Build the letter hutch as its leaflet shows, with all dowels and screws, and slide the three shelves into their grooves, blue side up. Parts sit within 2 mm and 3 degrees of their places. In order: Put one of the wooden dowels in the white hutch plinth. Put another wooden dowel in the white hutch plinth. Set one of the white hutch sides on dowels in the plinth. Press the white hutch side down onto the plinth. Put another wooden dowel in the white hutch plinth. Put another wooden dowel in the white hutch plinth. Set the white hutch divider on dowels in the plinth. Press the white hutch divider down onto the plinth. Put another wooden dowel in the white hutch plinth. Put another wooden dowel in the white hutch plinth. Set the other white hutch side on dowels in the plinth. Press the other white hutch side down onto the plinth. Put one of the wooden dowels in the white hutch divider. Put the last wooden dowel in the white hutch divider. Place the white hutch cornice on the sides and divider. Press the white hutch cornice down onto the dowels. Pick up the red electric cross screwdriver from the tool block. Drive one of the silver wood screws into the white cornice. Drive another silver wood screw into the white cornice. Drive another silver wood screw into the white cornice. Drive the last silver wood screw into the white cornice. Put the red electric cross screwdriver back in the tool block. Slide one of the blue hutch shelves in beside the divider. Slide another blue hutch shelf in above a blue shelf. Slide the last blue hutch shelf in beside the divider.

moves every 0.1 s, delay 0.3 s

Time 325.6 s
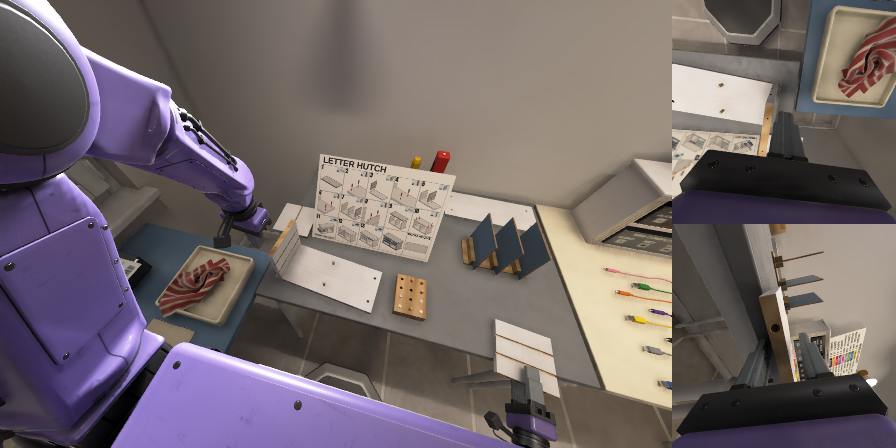C552 R620673266539500592500400500041e603601171 L448626332500600501407500536000e455507278 E514552

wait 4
R500495500
R500488501499500500500
R502480505497500501500
R503475511493500503500e511471498
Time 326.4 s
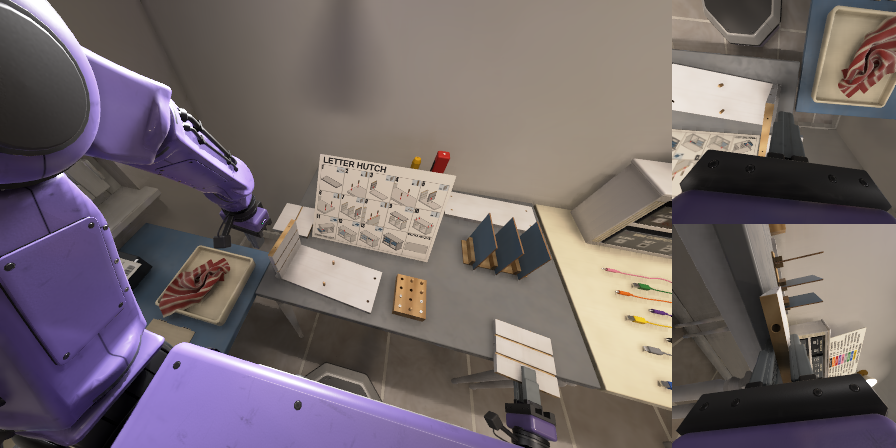C552 R620673266539500592500400500019e604601171 L448626332500600501407500536000e455507278 E514552

R504475518489500505500
R504478522485500506500
R504481524483500506500
R504481525483500507500
